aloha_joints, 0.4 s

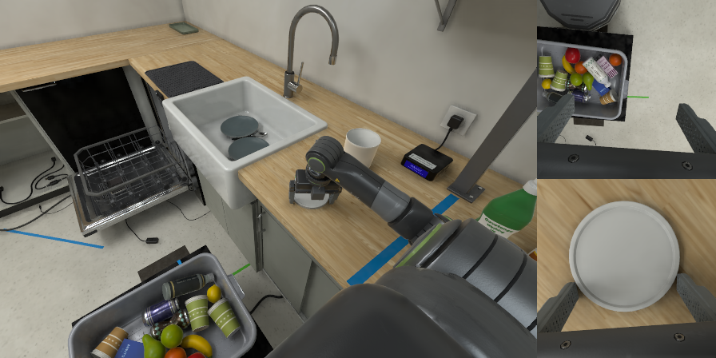R joints 6 48 113 -139 103 54, 435 -445 16, 18 -14 -97, -62 -79 0, 106. L joints -2 145 139 -49 50 -146, 311 320 259, 0 0 -100, 0 100 0, 110. Torso joints 771. Camera 119 -50 575, 57 -43 -70, -60 -80 0
[-0.043, 2.527, 2.430, -0.855, 0.869, -2.544, 1.00, 0.100, 0.837, 1.977, -2.428, 1.804, 0.950, 0.97, 0.771]

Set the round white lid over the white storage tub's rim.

[-0.044, 2.528, 2.430, -0.855, 0.868, -2.544, 1.00, 0.139, 0.951, 2.007, -2.311, 1.829, 1.034, 0.94, 0.771]
